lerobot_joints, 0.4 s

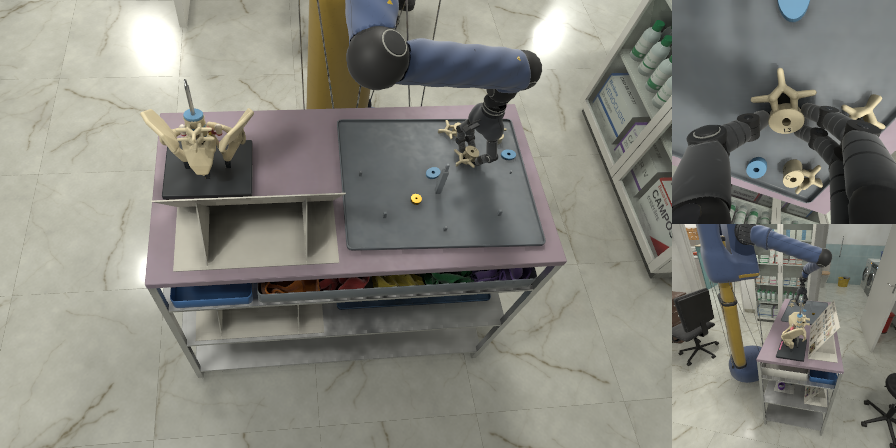R joints 74 41 -107 111 -68 -21 -9, 603 -197 903, 0 0 -100, -97 24 0, 35, tips 0 -30 176, 15 31 178, -15 24 178. Torso joints 945. Base. Camera 1012 -1221 2159, -34 38 -86, 67 74 6
{"j1.pos": 74.1, "j2.pos": 41.3, "j3.pos": -106.6, "j4.pos": 111.0, "j5.pos": -68.5, "j6.pos": -21.1, "j7.pos": -8.5, "grip.pos": 23, "thumb_x.pos": 0.0, "thumb_y.pos": -29.9, "thumb_z.pos": 176.4, "index_x.pos": 15.2, "index_y.pos": 31.3, "index_z.pos": 178.1, "middle_x.pos": -15.2, "middle_y.pos": 24.5, "middle_z.pos": 177.9, "t1.pos": 945.4, "forward.pos": 0.0, "left.pos": 0.0, "turn_left.pos": 0.0}

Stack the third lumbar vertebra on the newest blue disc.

{"j1.pos": 75.9, "j2.pos": 42.0, "j3.pos": -105.6, "j4.pos": 113.2, "j5.pos": -70.8, "j6.pos": -19.7, "j7.pos": -6.6, "grip.pos": 13, "thumb_x.pos": 0.0, "thumb_y.pos": -22.0, "thumb_z.pos": 174.3, "index_x.pos": 15.2, "index_y.pos": 23.8, "index_z.pos": 176.1, "middle_x.pos": -15.2, "middle_y.pos": 18.4, "middle_z.pos": 175.9, "t1.pos": 945.4, "forward.pos": 0.0, "left.pos": 0.0, "turn_left.pos": 0.0}
